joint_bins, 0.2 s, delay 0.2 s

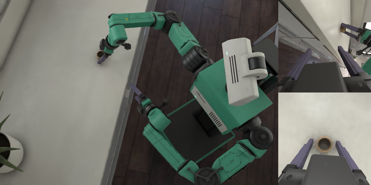R joints 136 114 -112 103 -116 89 -154, 377 -523 929, 36 -29 -89, -62 -79 0, 68. L joints 83 11 -98 92 -80 20 -110, 338 -266 925, 2 -88 -48, 1 -48 88, 80. Torso joints 680. Camera 536 91 2074, -18 -28 -94, -85 53 0

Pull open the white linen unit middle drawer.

128 127 128 128 129 129 129 102 128 128 128 128 128 128 128 255 128
